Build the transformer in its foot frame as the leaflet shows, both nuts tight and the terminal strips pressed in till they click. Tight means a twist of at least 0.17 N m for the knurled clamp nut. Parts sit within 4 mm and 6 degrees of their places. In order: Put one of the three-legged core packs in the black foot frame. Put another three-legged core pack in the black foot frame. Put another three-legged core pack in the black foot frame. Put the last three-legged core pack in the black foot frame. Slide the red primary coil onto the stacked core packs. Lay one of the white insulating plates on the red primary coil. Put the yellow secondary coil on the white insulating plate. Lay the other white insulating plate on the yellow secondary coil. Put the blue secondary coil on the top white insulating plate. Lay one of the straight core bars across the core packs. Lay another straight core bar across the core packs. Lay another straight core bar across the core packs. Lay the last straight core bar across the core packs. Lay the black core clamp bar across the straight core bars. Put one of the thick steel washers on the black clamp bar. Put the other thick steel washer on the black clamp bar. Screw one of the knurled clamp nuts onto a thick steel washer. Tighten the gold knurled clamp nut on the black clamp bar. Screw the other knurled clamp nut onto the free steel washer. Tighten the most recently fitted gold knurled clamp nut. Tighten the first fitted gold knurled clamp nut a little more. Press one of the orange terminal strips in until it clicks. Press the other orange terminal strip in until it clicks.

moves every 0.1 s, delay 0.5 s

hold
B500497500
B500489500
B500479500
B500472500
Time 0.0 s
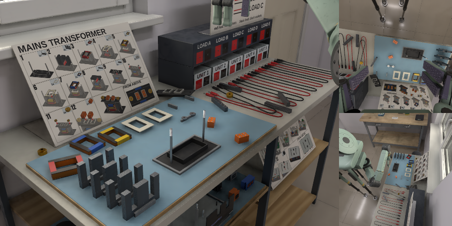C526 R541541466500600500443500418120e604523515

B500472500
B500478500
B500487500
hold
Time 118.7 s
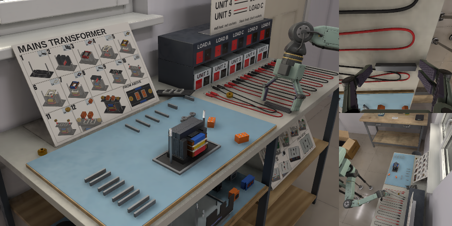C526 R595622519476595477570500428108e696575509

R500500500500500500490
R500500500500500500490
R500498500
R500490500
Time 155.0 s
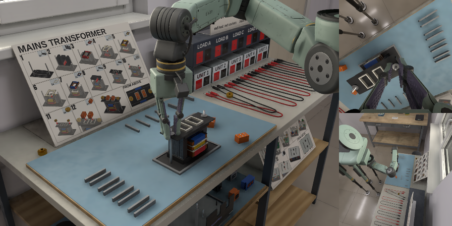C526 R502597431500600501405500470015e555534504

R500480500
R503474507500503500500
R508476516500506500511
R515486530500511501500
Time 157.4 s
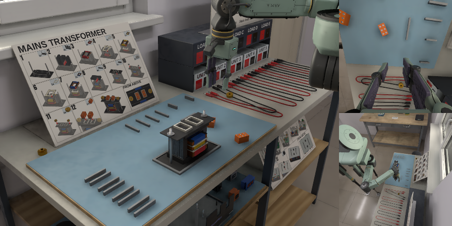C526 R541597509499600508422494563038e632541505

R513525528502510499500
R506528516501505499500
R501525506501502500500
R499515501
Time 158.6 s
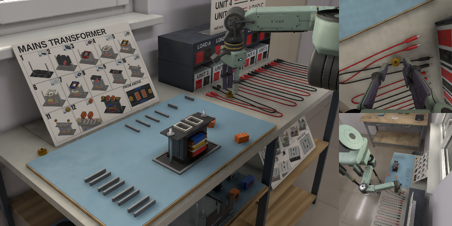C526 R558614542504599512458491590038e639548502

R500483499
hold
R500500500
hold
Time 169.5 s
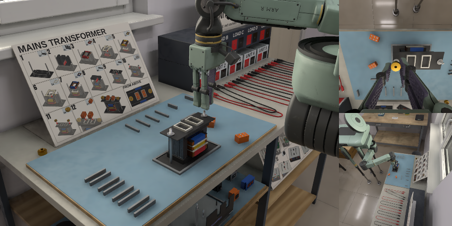C526 R525589456500600501432500427022e613538437

R500502500
R500502499
R500503499
R500504499
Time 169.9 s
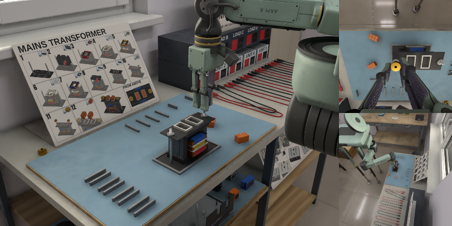C526 R524590456500600500432500426022e612539438

R500500500
hold
hold
hold
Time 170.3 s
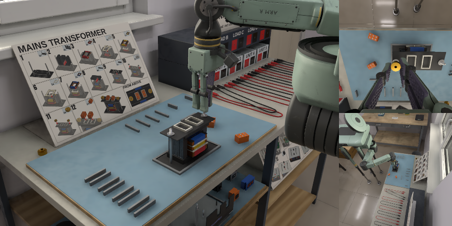C526 R524591456500600501432500426022e612539438

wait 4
R499500499
R500501499
hold
R501502499
hold
R501504500499500499500
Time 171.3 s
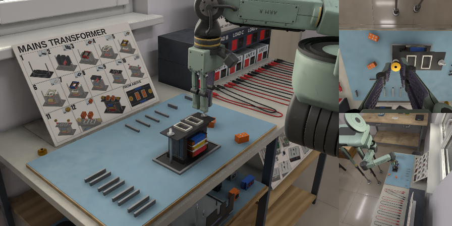C526 R524591456500600500432500426022e612539438

R501505501
R500500500500500500500
hold
hold
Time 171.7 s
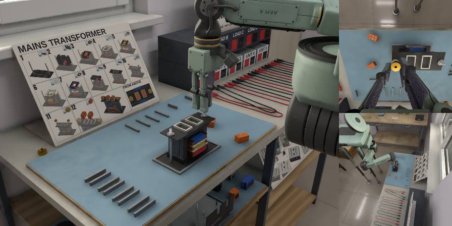C526 R524591456500600501432500426022e612539438

hold
hold
hold
hold
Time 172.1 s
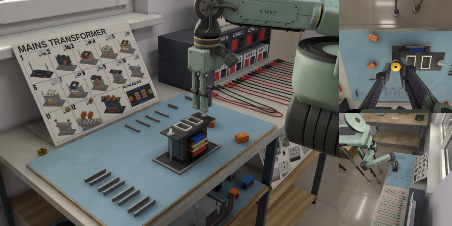C526 R524591456500600500432500426022e612539438

R501500501
R500501501
R500501501
R501501500
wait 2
R500502500
R500503500
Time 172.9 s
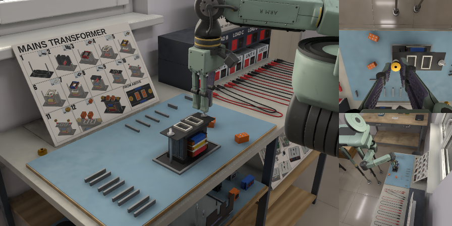C526 R524591456500600500432500426022e612539438

R499504500
R499505500
R499504500
R499503500500500500500
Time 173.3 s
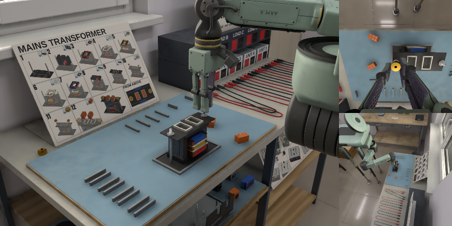C526 R524591456500600500432500426022e613539438

hold
hold
R500500500
hold
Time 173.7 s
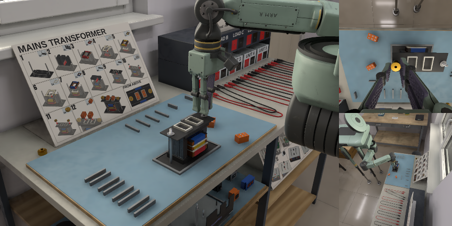C526 R524593456500600500432500426022e612540438

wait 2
R499501500500500500504
R498501501500504500500
R498501501500523500500
R499501501500544500500
R499501502500554501500
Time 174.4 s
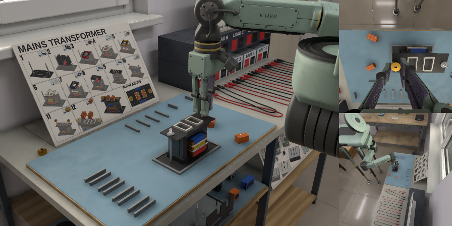C526 R524593456500600500432500426022e612540438

R499501502500557501500
R499502502501558500500
R499502502501554500500
R499502502501541501500
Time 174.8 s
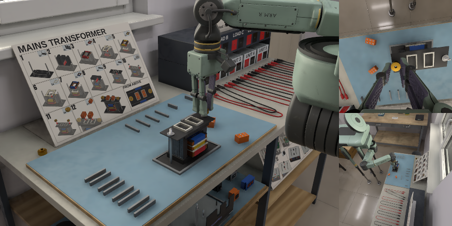C526 R524593456501600500418501443022e612539438

R499502502501529501500
R499502502501521500500
R499502502501519500500
R499502502501519501500e499492497
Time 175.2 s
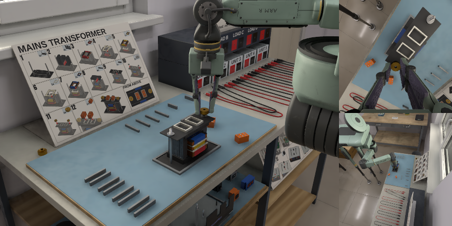C526 R524593456501600500402501522022e612533436

R499502502500522501500e500495498
R499502502501535500500e500505502
R499501502501546500500
R499501502501540501500
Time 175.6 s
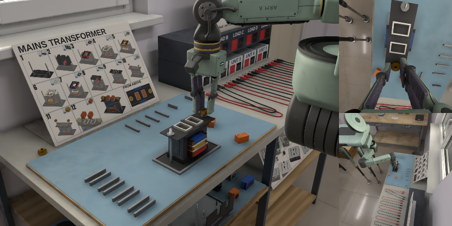C526 R524593456501600499418501557022e612529435

R499501502501528501500e501503500
R499501502501521500500e502512504
R499501502501519500500
R499501502501519500500
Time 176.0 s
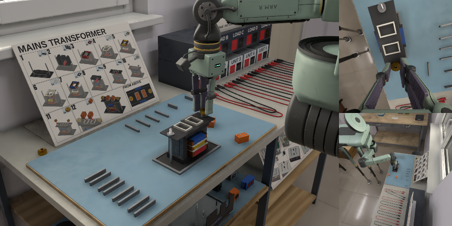C526 R524593456501600499452501588022e611527435

R499501502501522500500
R499501502501535500500e500495498
R499501501501548500500e501504501
R500501501501556500500
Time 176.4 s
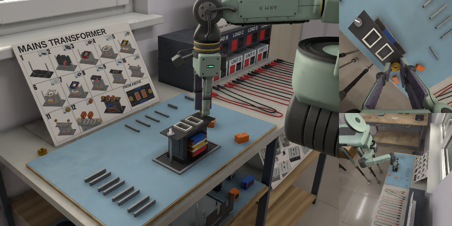C526 R524593456500600499490501600022e612528435

R500501501501557500500e502502500
R500501501501558500500e501502500
R500501501500557500500e501503501
R500501501500556500500e500502501
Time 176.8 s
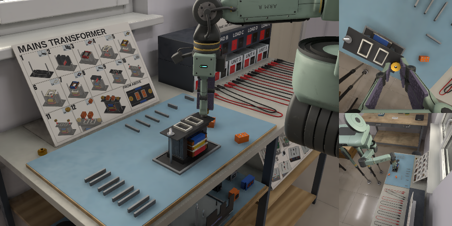C526 R524593456501600499533501595022e611527434

R500501500500557500500
R500501500500557500500e500501500
R500501500500557499500e499501501
R500501500500556499500e500502501
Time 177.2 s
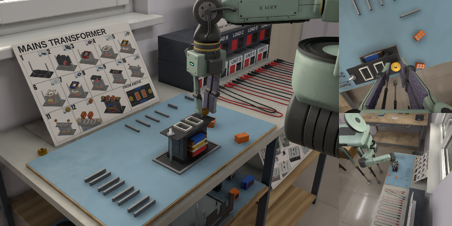C526 R524594456500600499592500540022e612528434

R500501500500557500500e500501500
R500501500500555500500
R500500500500552500500e497486496
R500500500500534500500
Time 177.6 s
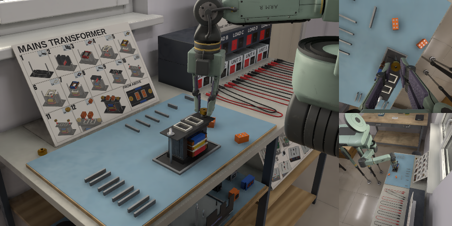C526 R524594456500600500591500458022e612527434

hold
hold
R500500500500500500500
R500500500500500500514
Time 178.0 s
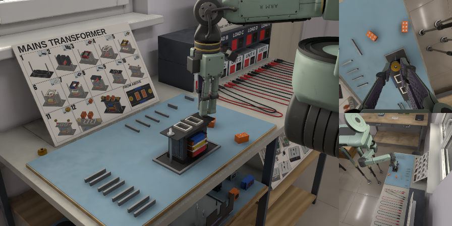C526 R524594456500600500531500405022e612526434

R500501500500500500509
R499502500500496500500
R500501500500477500500
R500500500500457500500
R500500500500446500500
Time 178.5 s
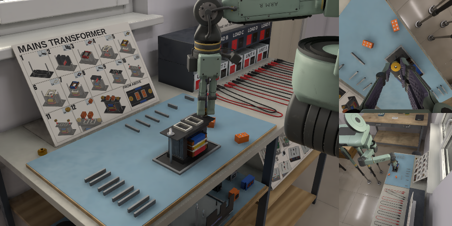C526 R524594456500600500511500401022e611524433

R500501500500444500500
R500501500500444500500e502521506
R500500500500444500500
R500500500500444500500
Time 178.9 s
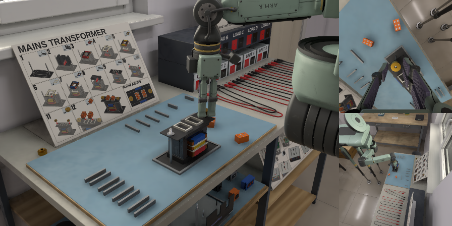C526 R524594456500600500524500403037e611525433

R500501500500443500500
R500501500500445500500
R500500500500446500500
R500500500500445500500
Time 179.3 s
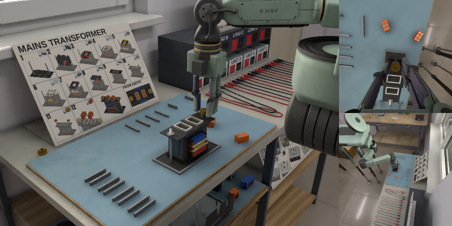C526 R524594456500600500587500451032e612533436

R499500500500444500500
R499500500500444500500e498515504
R499500500500444500500
R500500500500445500500e501495499
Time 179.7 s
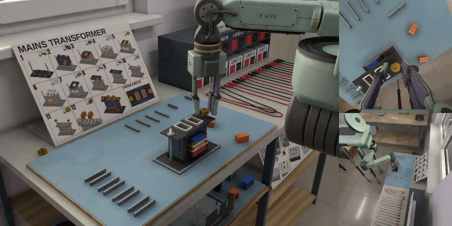C526 R524594456500600499595500531032e612540438

R500500500500445500500
R501500500500444500500
R501500500500444500500e502500499
R500500500500444500500e502493498
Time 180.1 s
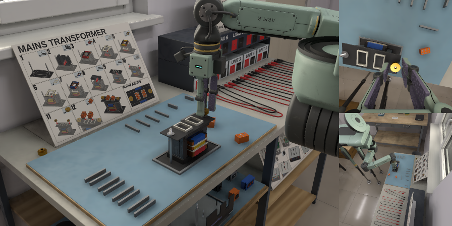C526 R524594456500600499541501591032e612546439

R500500500500444500500
R500500500500445500500
R500500500500445500500e500500500
R500500499500444500500e502492498
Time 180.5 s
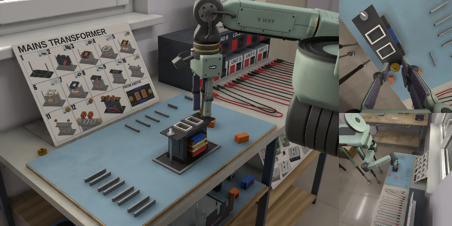C526 R524594456500600500462501592032e611547440

R500500500500445500500
R500500501500444500500
R500500501500445500500
R500500500500444500500
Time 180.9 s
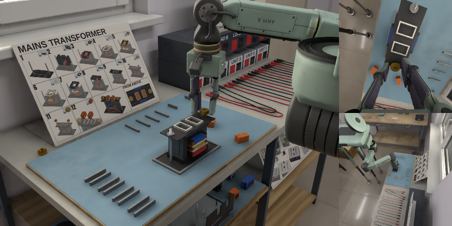C526 R524594456500600500410501543032e612547440

R500500500500448500500
R500500500500467500500
hold
hold
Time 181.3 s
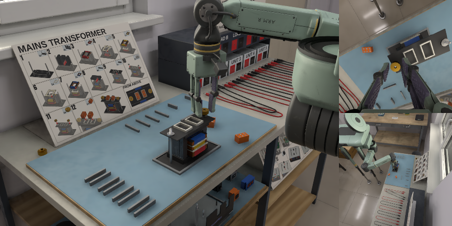C526 R524594456500600500411500454032e612547440

R500500500500500500485
hold
hold
hold
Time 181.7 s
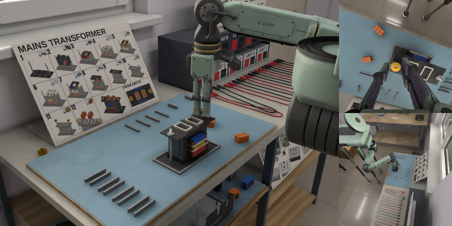C526 R524594456500600500461500408032e611551440

hold
hold
R500500500500500500493
hold
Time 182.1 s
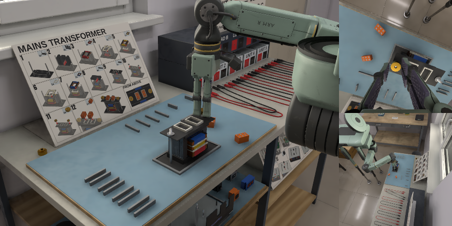C526 R524594456500600500463500407028e611551440

R500501500500504500500
R500501500500523500500e502479496
R500501500500544500500e503470494
R500501500500555500500
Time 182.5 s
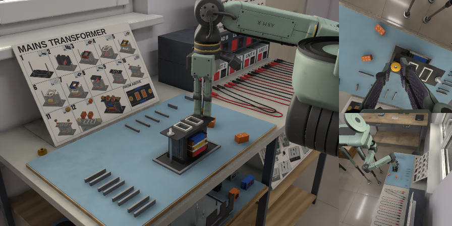C526 R524594456500600500463500407023e611551440

R499501500500556500500
R500501500500555500500
R500501500500556500500
R500501500500556500500
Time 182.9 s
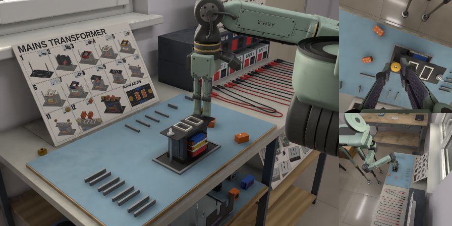C526 R524594456500600500451500413022e612548440

R499501500500557500500
R499501501500556500500e498490498
R498501501500556500500
R499501501500556500500
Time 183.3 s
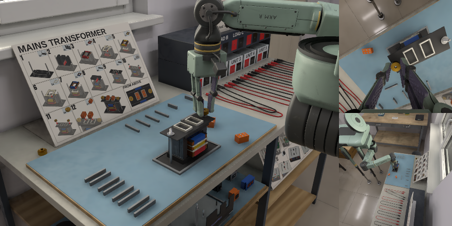C526 R524594456500600500403500477022e612540438

R499501501500556500500
R499502501501557500500
R499502501501557500500e498490497
R499502501501557500500e500502501
